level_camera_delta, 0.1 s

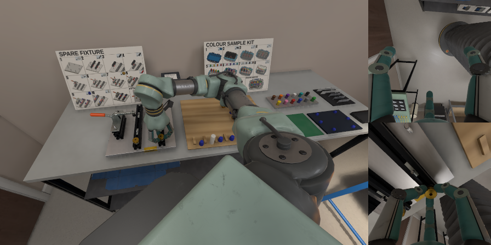R -100 482 344, 0 100 0, 49 0 -87, 17, tips 0 -15 146, 17 9 145, -14 9 145. L -436 228 -95, 0 100 0, 73 0 68, 142, tips 0 82 147, 71 -41 147, -71 -41 147. Base. Head -43 49. Camera 551, 0 75 66, 100 0 0

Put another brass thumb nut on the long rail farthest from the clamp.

R501501500500566500486t501522486i468482476m529486480 L500500500500500500500 B500500500
